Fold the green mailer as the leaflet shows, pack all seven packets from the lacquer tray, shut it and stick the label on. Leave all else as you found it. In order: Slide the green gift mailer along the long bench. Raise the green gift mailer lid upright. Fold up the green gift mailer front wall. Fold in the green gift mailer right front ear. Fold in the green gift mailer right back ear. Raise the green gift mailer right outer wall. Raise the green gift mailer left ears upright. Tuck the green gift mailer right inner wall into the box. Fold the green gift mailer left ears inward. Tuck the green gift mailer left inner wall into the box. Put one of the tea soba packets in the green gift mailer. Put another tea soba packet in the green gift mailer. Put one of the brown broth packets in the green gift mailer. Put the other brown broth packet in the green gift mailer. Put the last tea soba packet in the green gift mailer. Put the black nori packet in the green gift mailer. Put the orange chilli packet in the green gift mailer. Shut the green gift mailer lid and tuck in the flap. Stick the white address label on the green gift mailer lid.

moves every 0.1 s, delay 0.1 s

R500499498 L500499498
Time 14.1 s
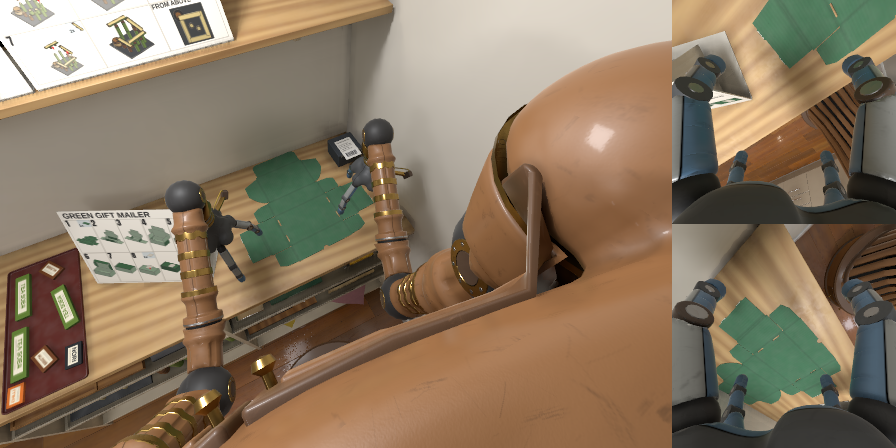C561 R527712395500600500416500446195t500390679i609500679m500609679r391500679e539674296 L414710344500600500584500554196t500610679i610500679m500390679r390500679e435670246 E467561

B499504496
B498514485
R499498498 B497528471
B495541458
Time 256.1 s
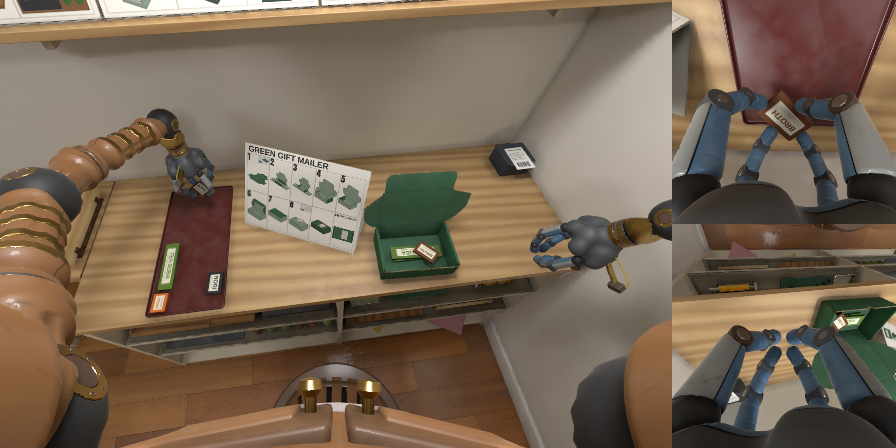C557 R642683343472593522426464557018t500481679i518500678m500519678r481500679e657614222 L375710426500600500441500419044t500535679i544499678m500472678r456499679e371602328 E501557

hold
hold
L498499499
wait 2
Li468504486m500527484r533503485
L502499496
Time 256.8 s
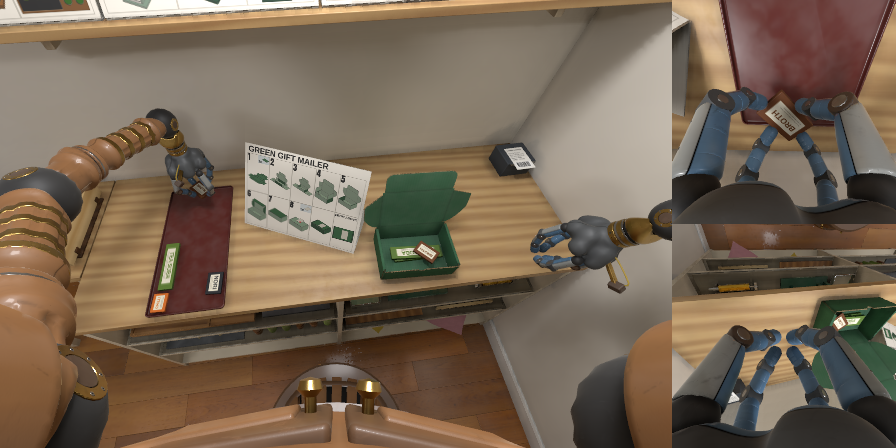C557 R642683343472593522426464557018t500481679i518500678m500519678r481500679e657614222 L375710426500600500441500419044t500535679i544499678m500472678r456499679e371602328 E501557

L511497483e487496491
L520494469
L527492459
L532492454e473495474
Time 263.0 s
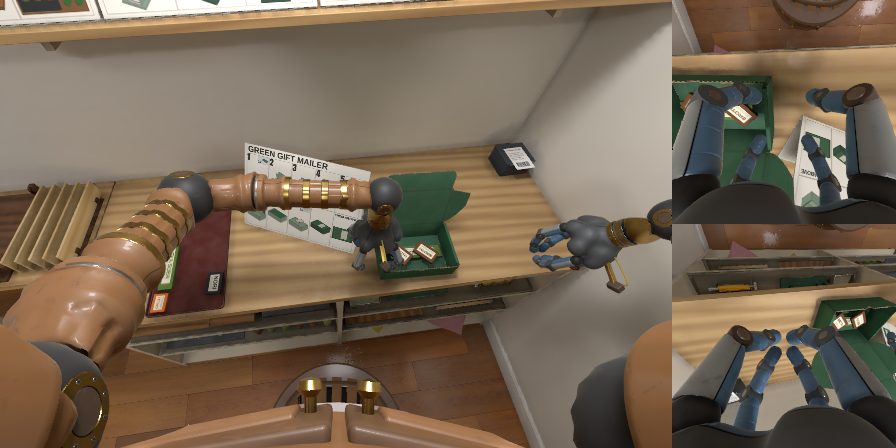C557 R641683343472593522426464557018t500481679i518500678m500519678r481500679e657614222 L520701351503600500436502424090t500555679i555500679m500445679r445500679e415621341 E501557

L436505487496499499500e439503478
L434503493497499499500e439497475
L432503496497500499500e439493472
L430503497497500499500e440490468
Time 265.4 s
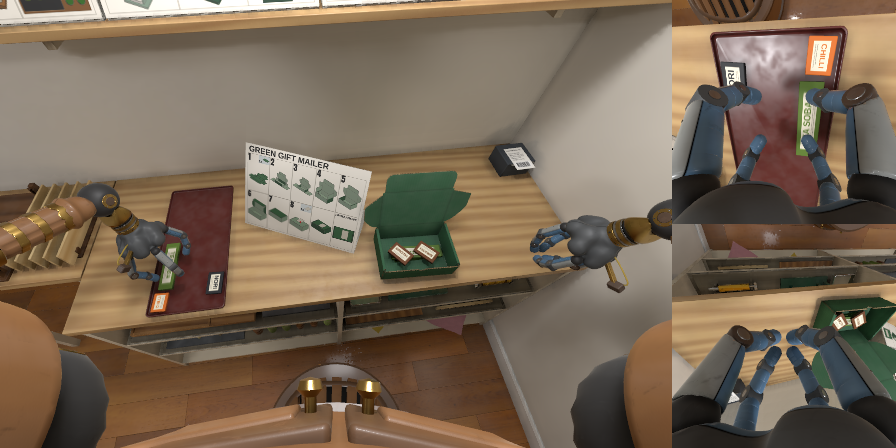C557 R642683343472593522426464557018t500481679i518500678m500519678r481500679e658615223 L369711349518597487438501421090t500555679i555500679m500445679r445500679e333596268 E501557

hold
hold
hold
hold
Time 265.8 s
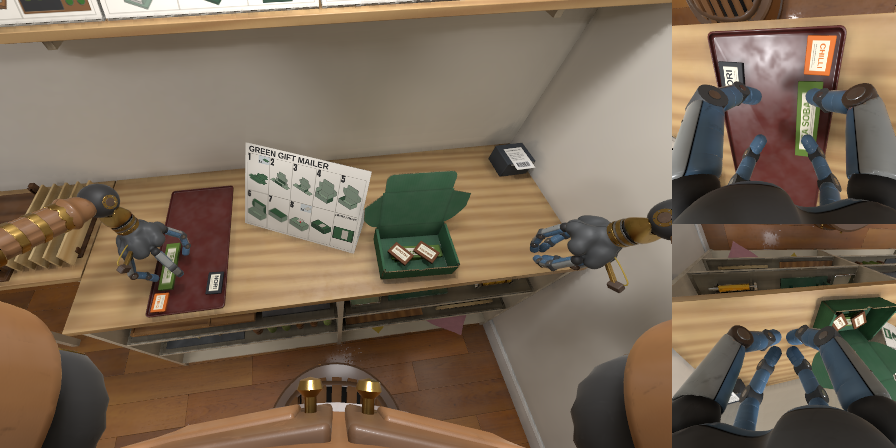C557 R642683343472593522426464557018t500481679i518500678m500519678r481500679e657615223 L369711349518598487438500421090t500555679i555500679m500445679r445500679e333596268 E501557

L500500500
hold
hold
hold
L501517497500499500500
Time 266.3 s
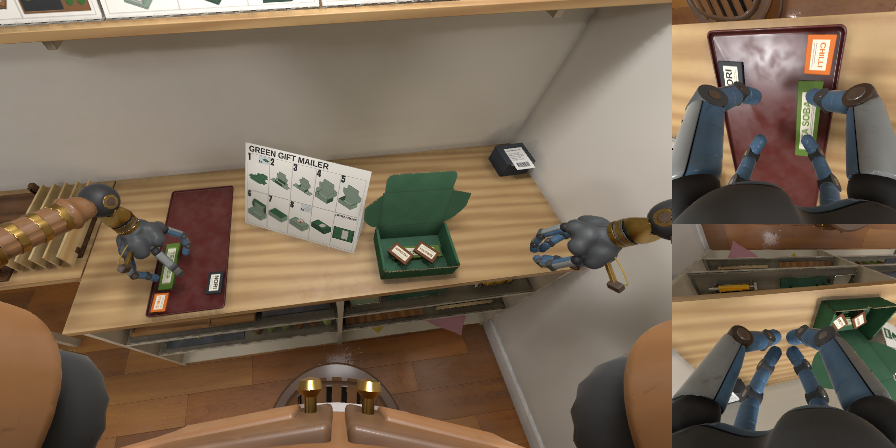C557 R642683343472593522426464557018t500481679i518500678m500519678r481500679e657615223 L369711350518598487438500421090t500555679i555500679m500445679r445500679e333596268 E501557

L501533496500498500500
L501529497500498500500
L501515499
L503507499
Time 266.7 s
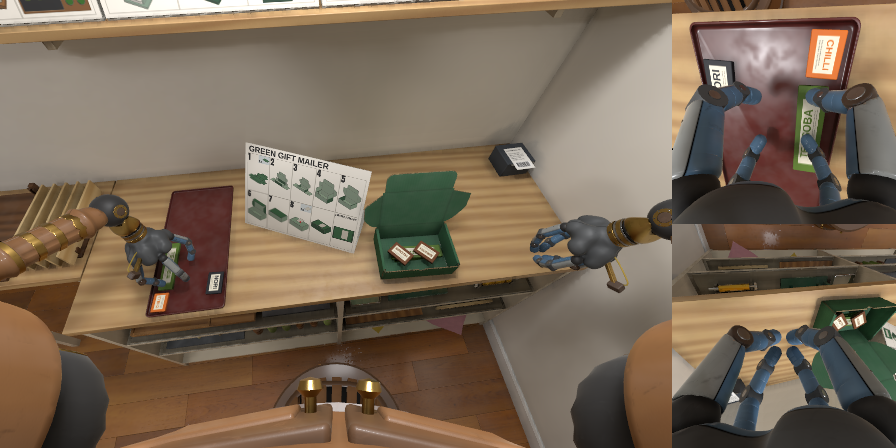C557 R642683343472593522426464557018t500481679i518500678m500519678r481500679e658615223 L369721349518598487440500420090t500555679i555500679m500445679r448500678e336603269 E501557

L508506498r496500502
L515505498r495499503e502502508
L520504499r495498503
L517501499r494497503
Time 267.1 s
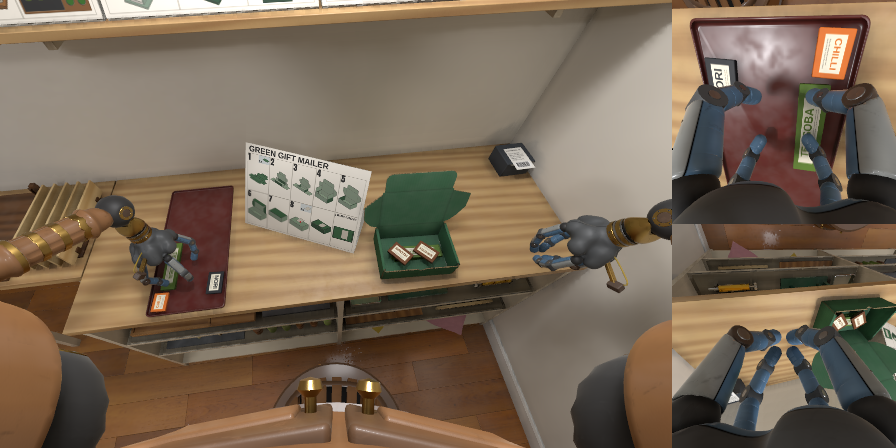C557 R642683344472593522426464557018t500481679i518500678m500519678r481500679e657615224 L372721350516598488440500420090t500555679i555500679m500445679r448503677e335602270 E501557

L511497499r494495503
L504493500500501499500
L496489503501501501500r496495502
L486489508504500506500r501500500
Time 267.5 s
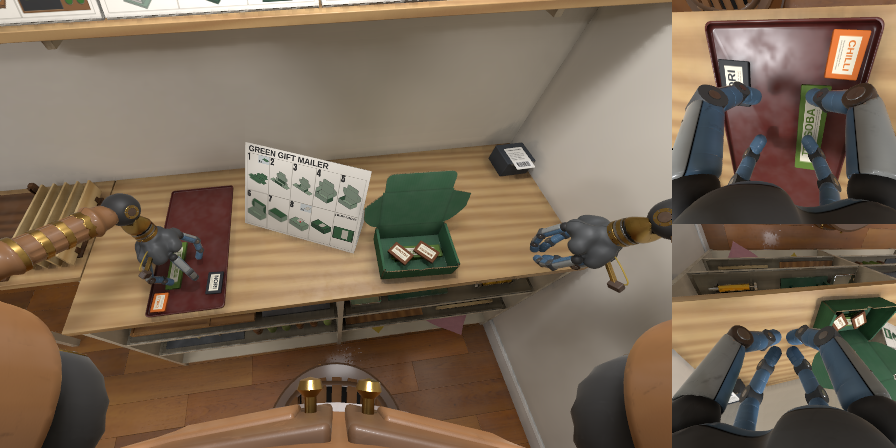C557 R642683343472593522426464557018t500481679i518500678m500519678r481500679e658614223 L376719350516598488440500420090t500555679i555500679m500445679r442498680e336602271 E501557

L480492512507500509500r503502499
L479495512508500510500
L481497510507500509500r502501499
L489498506504500505500
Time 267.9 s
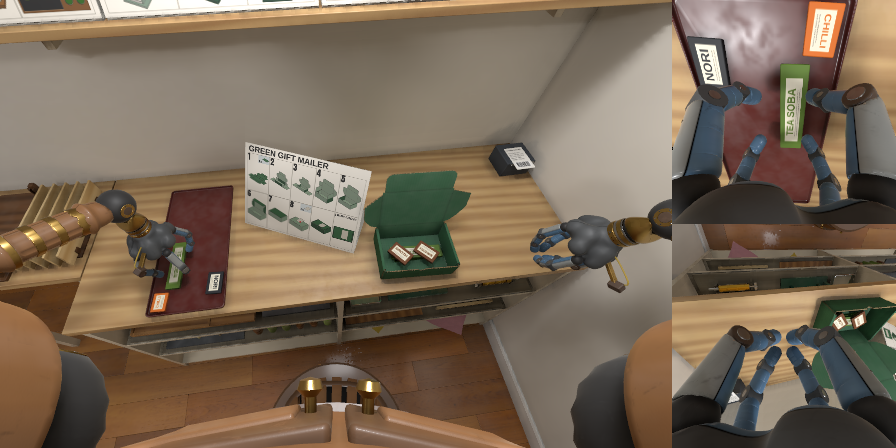C557 R642683343472593522426464557018t500481679i518500678m500519678r481500679e657614223 L366716356501600499440500420090t500555679i555500679m500445679r445500679e334597270 E501557

hold
hold
hold
L498514499e503506505
L496527500500501500500
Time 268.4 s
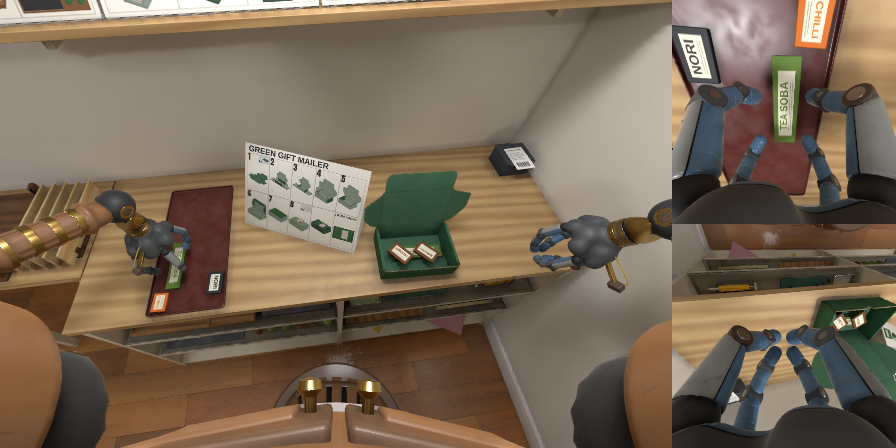C557 R642683343472593522426464557018t500481679i518500678m500519678r481500679e657614223 L365716357500600500440500420090t500555679i555500679m500445679r445500679e334598271 E501557

L497526500
L499517500
L500508499
hold
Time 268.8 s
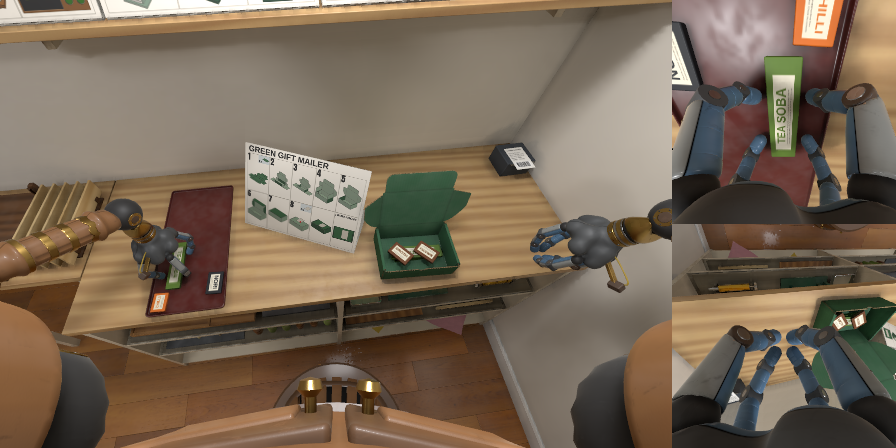C557 R642683343472593522426464557018t500481679i518500678m500519678r481500679e658614223 L364726357500600500439500421090t500555679i555500679m500445679r446500678e336602272 E501557

hold
hold
Lt500496499i497500500m500502500r502500500
Lt500491499i492500500m500508500r508500500
Lt500488500i488500500m500511500r512500500
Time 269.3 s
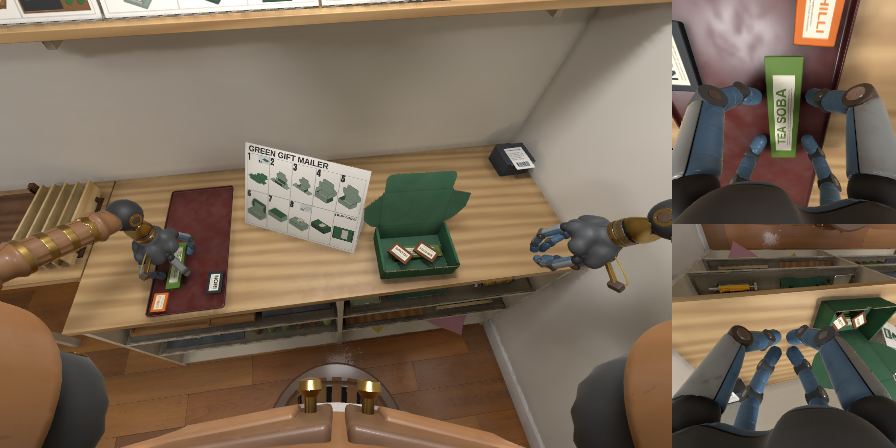C557 R642683343472593522426464557018t500481679i518500678m500519678r481500679e657614223 L364726358500600500439500421087t500552679i554500679m500446679r445500679e336603272 E501557

Lt500489500i488500500m500511500r512500500
Lt500489500i488500500m500511500r511500500
Lt500498500i492500500m500499500r511500500
Lt500496498i494501498m500505498r505500498
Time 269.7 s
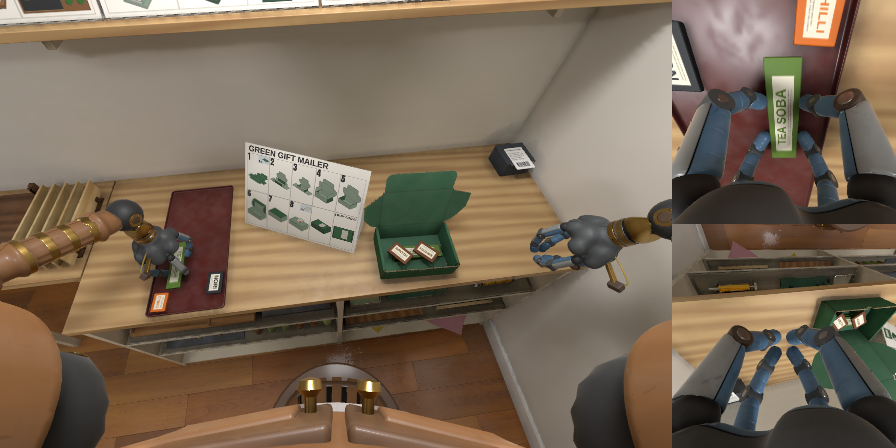C557 R642683343472593522426464557018t500481679i518500678m500519678r481500679e657614223 L364726358500600500439500421066t500541680i544499679m500456679r457500679e336603272 E501557

Lt500488495i482501493m500518493r516500493
Lt500480491i470501486m499530487r526499487
L499500499t500478490i468502485m498531486r528498487
L499496499i470505486m496526488r526495488
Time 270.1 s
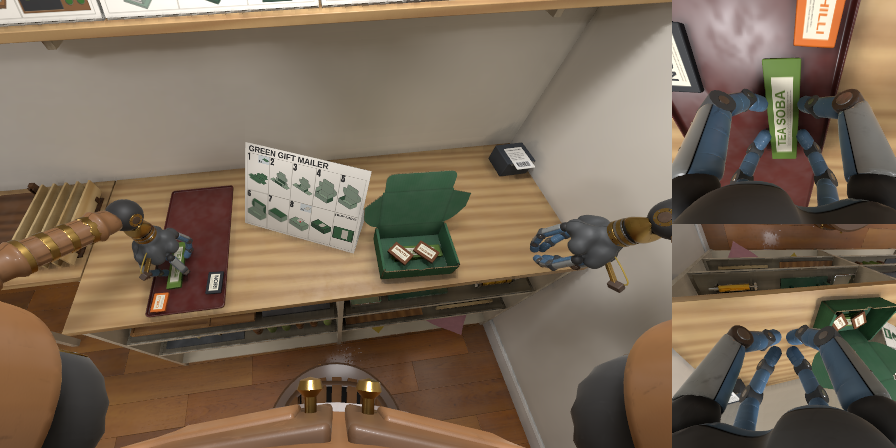C557 R642683343472593522426464557018t500481679i518500678m500519678r481500679e657614223 L364726357500600499439500421059t500539678i541497678m503461677r461503677e336603272 E501557

L499490499t500482492i472510487m493523490r522491490
L499485499i472512487r522489490
L500478499i472513487m492522490r522488490
L500472499e494482498
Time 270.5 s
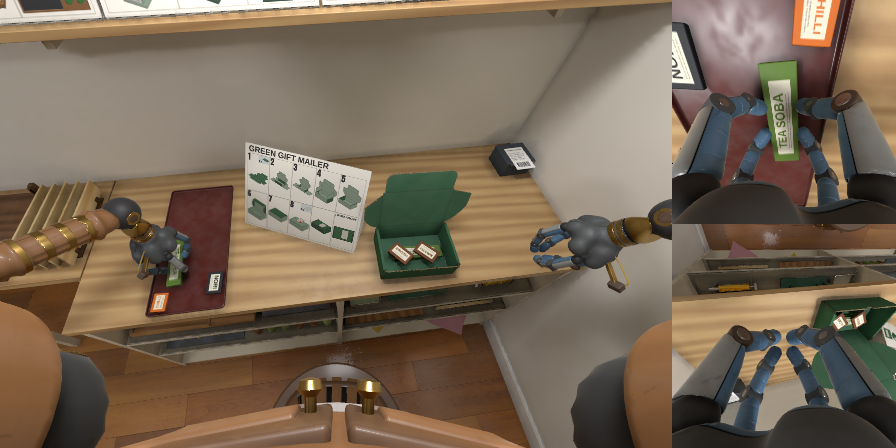C557 R642683343472593522426464557018t500481679i518500678m500519678r481500679e658614223 L364722357500600500439500421053t500536677i539494677m505464676r464506676e335599270 E501557

L501471498i472515487m491522490r522487490e494481498
L501474498i472516486r522486490e495485497
L501485498e497491499
Li472518486m489522490r522484490
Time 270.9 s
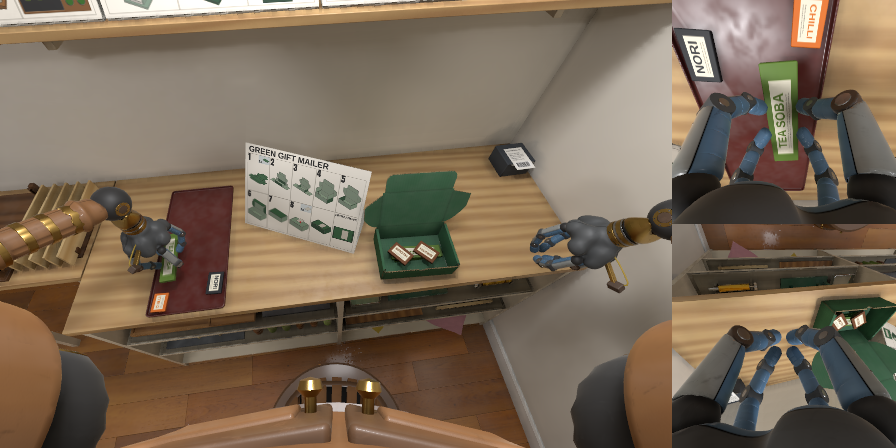C557 R642683343472593522426464557018t500481679i518500678m500519678r481500679e657615223 L364710357500600500439500421054t500537677i539494677m505464676r464505676e332593269 E501557

hold
L500499499i472520486m488522490r522483489
L502499499
L514498498500497500500t501482492i472521486m487522490r522482489
